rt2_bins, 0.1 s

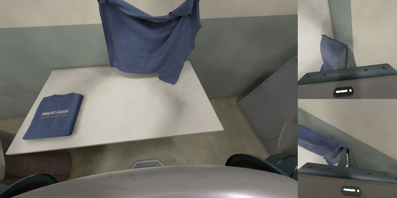R 860 -330 1398, 67 4 -74, 28 -94 20, 8. L 838 151 1398, 67 4 -74, 74 7 67, 5. Base. Head -5 55. Camera 130 -8 1559, 57 -5 -82, -9 -100 0

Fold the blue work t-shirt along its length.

0 132 124 137 131 122 126 239 132 131 137 130 122 127 249 128 128 128 128 128
